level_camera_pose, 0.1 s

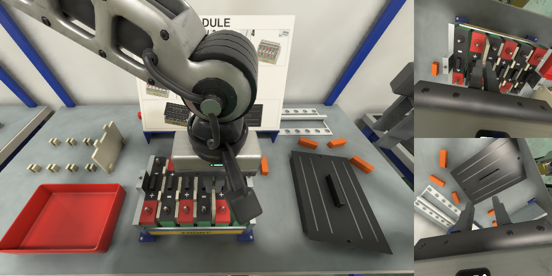R 320 216 202, 0 100 0, -44 0 -90, 36. L 12 282 133, 0 100 -1, -100 0 -1, 5. Base. Head 0 49. Camera 432, 0 75 66, 100 0 0
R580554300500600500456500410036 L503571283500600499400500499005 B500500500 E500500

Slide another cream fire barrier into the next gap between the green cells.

L503577283500600500400500499000
